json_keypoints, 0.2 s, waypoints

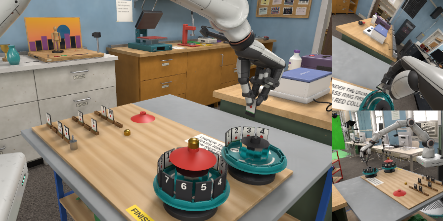R 837 157 221, 6 1 -100, 98 19 6, 0, tips 21 56 176, 34 76 178, 9 77 178, -15 61 79, -31 60 72. Base. Camera 335 -515 465, 29 89 -34, 95 -31 2
{"arm": {"points": [829.7, 155.7, 340.3, 827.4, 155.1, 219.9, 847.0, 159.0, 221.2], "thumb": [20.9, 55.6, 176.5], "index": [34.4, 75.9, 178.1], "middle": [8.6, 76.9, 177.9], "ring": [-14.6, 61.3, 79.2], "little": [-31.4, 59.8, 72.0]}, "base": [0.0, 0.0, 0.000]}

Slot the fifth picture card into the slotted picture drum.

{"arm": {"points": [862.2, 115.4, 340.1, 860.4, 114.0, 219.7, 880.1, 117.5, 221.0], "thumb": [22.0, 65.6, 172.9], "index": [33.0, 71.4, 176.2], "middle": [8.7, 72.8, 175.9], "ring": [-14.6, 61.1, 79.3], "little": [-30.7, 59.7, 72.0]}, "base": [-0.2, 0.1, 0.000]}
